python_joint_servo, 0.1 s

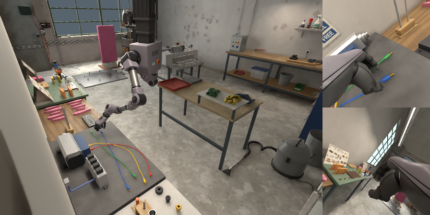R joints 0 1 128 0 -50 0, 538 -275 385, 66 -1 -75, 75 1 66, 37, tips 15 21 125, 23 73 125, 5 73 125, -11 40 66, -27 38 59. L joints -40 25 103 -21 -50 90, 224 470 55, 5 -3 -100, -53 -85 0, 37, tips 15 -21 124, 23 -73 125, 5 -73 125, -11 -40 66, -27 -38 59. Torso joints 638. Base. Camera -829 1405 989, 38 -79 -48, -90 -44 1
right.servo_j([-0.003, 0.025, 2.237, 0.008, -0.871, 0.006])
right.gripper.move(0.037)
right.move_thumb(0.015, 0.021, 0.125)
right.move_index(0.023, 0.073, 0.125)
right.move_middle(0.005, 0.073, 0.125)
right.move_ring(-0.011, 0.040, 0.066)
right.move_little(-0.027, 0.038, 0.059)
left.servo_j([-0.699, 0.438, 1.794, -0.370, -0.867, 1.574])
left.gripper.move(0.037)
left.move_thumb(0.015, -0.021, 0.124)
left.move_index(0.023, -0.073, 0.125)
left.move_middle(0.005, -0.073, 0.125)
left.move_ring(-0.011, -0.040, 0.066)
left.move_little(-0.027, -0.038, 0.059)
torso.move(0.638)
base.move(0.000, 0.000, 0.000)

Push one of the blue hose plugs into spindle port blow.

right.move_thumb(0.015, 0.020, 0.125)
right.move_index(0.022, 0.073, 0.125)
right.move_ring(-0.011, 0.040, 0.067)
left.servo_j([-0.679, 0.411, 1.749, -0.392, -0.837, 1.573])
left.gripper.move(0.031)
left.move_thumb(0.015, -0.025, 0.124)
left.move_index(0.023, -0.068, 0.125)
left.move_middle(0.005, -0.068, 0.125)
left.move_ring(-0.012, -0.040, 0.066)
left.move_little(-0.027, -0.037, 0.059)
